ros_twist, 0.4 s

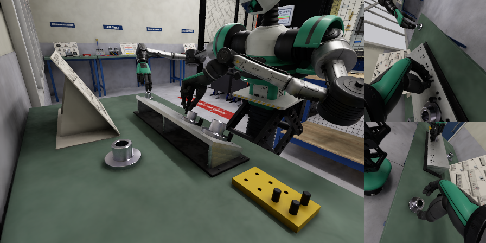R 405 -466 65, -1 0 -100, 32 95 0, 51, tips 15 14 124, 23 80 125, 7 80 125, -10 40 66, -21 39 60. L 440 -23 82, 43 0 -90, -2 100 -1, 5, tips 15 -36 125, 24 -54 125, 6 -58 126, -10 -42 58, -22 -41 53. Base. Camera 849 532 307, -52 -76 -38, -83 56 1

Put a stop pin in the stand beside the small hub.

right_twist: {linear: {x: 0.000, y: 0.000, z: 0.000}, angular: {x: 0.00, y: 0.00, z: 0.00}}
right_gripper: {position: 0.051}
right_thumb: {thumb_x: 0.000, thumb_y: 0.000, thumb_z: 0.000}
right_index: {index_x: 0.000, index_y: 0.000, index_z: 0.000}
right_middle: {middle_x: 0.000, middle_y: 0.000, middle_z: 0.000}
right_ring: {ring_x: 0.000, ring_y: 0.000, ring_z: 0.000}
right_little: {little_x: 0.000, little_y: 0.000, little_z: 0.000}
left_twist: {linear: {x: 0.000, y: -0.011, z: -0.019}, angular: {x: 0.00, y: 0.00, z: 0.00}}
left_gripper: {position: 0.000}
left_thumb: {thumb_x: 0.000, thumb_y: 0.000, thumb_z: 0.000}
left_index: {index_x: 0.000, index_y: 0.000, index_z: 0.000}
left_middle: {middle_x: 0.000, middle_y: 0.000, middle_z: 0.000}
left_ring: {ring_x: 0.000, ring_y: 0.000, ring_z: 0.000}
left_little: {little_x: 0.000, little_y: 0.000, little_z: 0.000}
cmd_vel: {linear: {x: 0.000, y: 0.000}, angular: {z: 0.000}}
